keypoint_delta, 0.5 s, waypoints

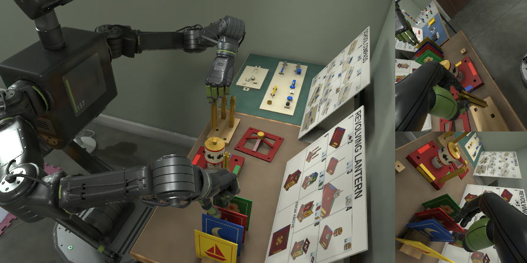R 34 589 427, 29 95 -12, 38 0 92, 14, tips 14 32 124, 23 62 125, 6 61 125, -10 40 66, -21 39 59. L 39 592 843, -1 100 0, 37 1 93, 3, tips 15 -34 124, 16 -59 125, 7 -45 63, -10 -43 56, -22 -42 51. Base. Camera 1540, -2 65 76, 100 2 0

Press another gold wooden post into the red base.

R500500500498500495501500503t500500500i500500500m500500500r500500500l500500500 L439496357496501495500501504t501491497i501508497m500500500r500500500l500500500 B500500500
